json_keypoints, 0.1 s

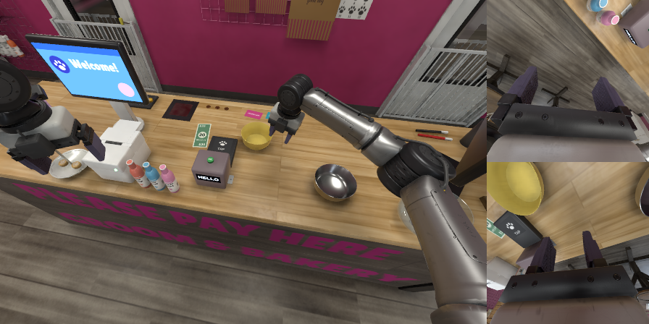R 641 -300 193, 8 4 -100, -76 -64 -9, 48. L 581 230 357, 0 0 -100, 0 -100 0, 94. Camera 230 -24 678, 56 -19 -80, -32 -95 0
{"right": {"points": [631.4, -305.3, 312.2, 667.2, -278.5, 195.8, 615.2, -321.9, 189.7]}, "left": {"points": [581.0, 229.9, 476.6, 581.0, 173.0, 356.6, 581.0, 287.0, 356.6]}}

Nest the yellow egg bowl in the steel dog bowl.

{"right": {"points": [658.0, -304.4, 292.7, 697.8, -282.6, 177.0, 642.6, -315.2, 169.8]}, "left": {"points": [581.0, 230.2, 476.7, 581.1, 173.2, 356.7, 580.8, 287.2, 356.7]}}
